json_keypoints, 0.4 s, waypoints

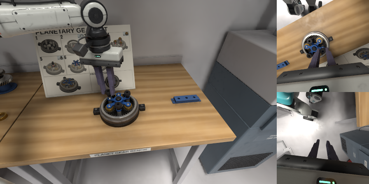R 302 -312 968, 0 0 -100, 99 10 0, 30. L 467 287 948, 0 0 -100, -22 97 0, 24. Base. Head 22 40. Camera 149 32 1273, 71 29 -65, 38 -93 0
{"right": {"points": [301.8, -311.4, 1087.9, 277.2, -314.2, 967.8, 327.2, -309.0, 968.0]}, "left": {"points": [467.6, 287.2, 1068.4, 462.4, 308.6, 948.4, 472.3, 265.3, 948.5]}, "base": [0.0, 0.0, 0.000], "head": [0.387, 0.702]}

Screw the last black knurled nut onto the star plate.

{"right": {"points": [301.7, -311.5, 1087.9, 277.2, -314.2, 967.8, 327.2, -309.1, 968.0]}, "left": {"points": [467.6, 287.0, 1060.6, 465.1, 297.3, 940.6, 469.6, 276.3, 940.6]}, "head": [0.386, 0.702]}
